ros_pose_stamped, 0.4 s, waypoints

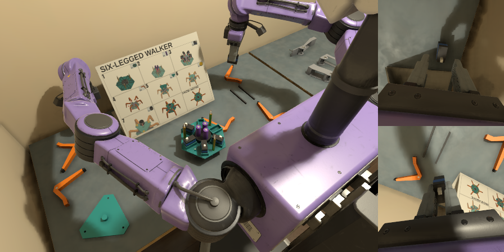R 546 -238 197, 2 0 -100, -60 80 -1, 19. L 686 329 81, 8 -1 -100, 100 -5 8, 46. Base. Camera -47 360 745, 54 -35 -77, -56 -83 -2
right_pose: {position: {x: 0.5457, y: -0.2381, z: 0.1972}, orientation: {x: -0.313, y: 0.950, z: -0.001, w: 0.009}}
right_gripper: {position: 0.0187}
left_pose: {position: {x: 0.6857, y: 0.3287, z: 0.0807}, orientation: {x: 0.723, y: 0.689, z: 0.028, w: 0.031}}
left_gripper: {position: 0.0457}
base: {forward: 0.0000, left: 0.0000, turn_left: 0.000}

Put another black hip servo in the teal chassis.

right_pose: {position: {x: 0.4455, y: -0.1448, z: 0.2077}, orientation: {x: -0.532, y: 0.846, z: 0.001, w: 0.000}}
right_gripper: {position: 0.0088}
left_pose: {position: {x: 0.6858, y: 0.3296, z: 0.0803}, orientation: {x: 0.723, y: 0.690, z: 0.028, w: 0.031}}
